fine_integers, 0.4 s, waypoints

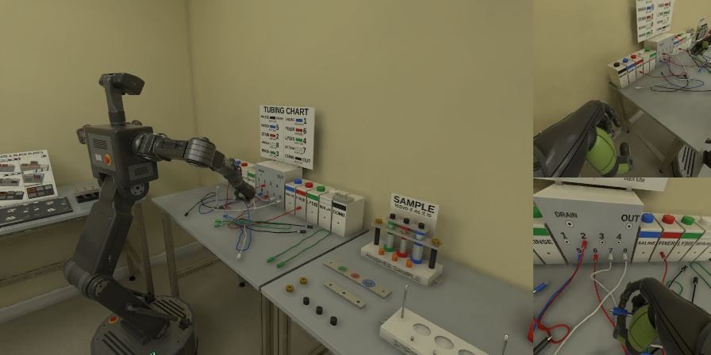R 367 -399 936, 15 45 -88, 75 -63 -20, 2, tips 17 34 107, 22 57 109, 7 45 63, -10 43 56, -22 42 51. L 423 376 1069, -25 -36 -90, -82 57 0, 17, tips 17 -25 106, 17 -70 108, 6 -43 74, -10 -41 66, -21 -39 60. Base. Camera -628 -1279 1445, 77 57 -28, 59 -81 -1
36678,-39948,93560,-25062,-10949,-4605,170,1727,3416,10671,2234,5706,10907,679,4467,6300,-1011,4284,5611,-2199,4191,5066,42309,37617,106896,12574,-24188,2932,1675,1689,-2470,10632,1729,-6951,10753,596,-4340,7407,-959,-4055,6605,-2134,-3886,5974,0,0,0

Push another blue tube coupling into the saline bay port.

38838,-44567,93560,-26603,-5549,-5152,66,1926,4333,10160,2028,4795,10277,681,4474,6299,-1011,4384,5511,-2161,4194,5052,42362,37619,106887,12640,-24145,2968,1715,1692,-2423,10670,1731,-6947,10758,576,-4321,7401,-961,-4061,6606,-2110,-3877,6019,-1,24,4
